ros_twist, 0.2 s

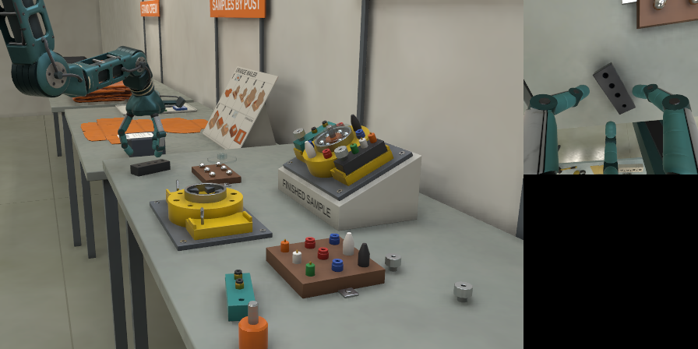R 340 313 61, 0 0 -100, -48 -88 0, 74, tips 0 -45 153, 39 23 153, -39 23 153. Base. Camera 303 -1194 400, 22 94 -27, 97 -22 0

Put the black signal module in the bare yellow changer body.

twist: {linear: {x: -0.001, y: 0.000, z: -0.025}, angular: {x: 0.00, y: 0.00, z: 0.00}}
gripper: {position: 0.074}
thumb: {thumb_x: 0.000, thumb_y: 0.000, thumb_z: 0.000}
index: {index_x: 0.000, index_y: 0.000, index_z: 0.000}
middle: {middle_x: 0.000, middle_y: 0.000, middle_z: 0.000}
cmd_vel: {linear: {x: 0.000, y: 0.000}, angular: {z: 0.00}}
